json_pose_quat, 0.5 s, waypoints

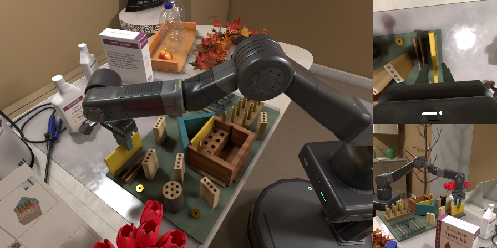R 789 -115 102, 0 0 -100, 78 -63 0, 32. Camera 610 354 671, -3 -69 -73, -100 7 -2
{"arm": {"position": [0.789, -0.115, 0.102], "rotation": [0.002, -0.902, -0.432, 0.000], "gripper": 0.032}}

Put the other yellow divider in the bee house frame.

{"arm": {"position": [0.789, -0.114, 0.095], "rotation": [0.001, -0.902, -0.433, -0.001], "gripper": 0.000}}
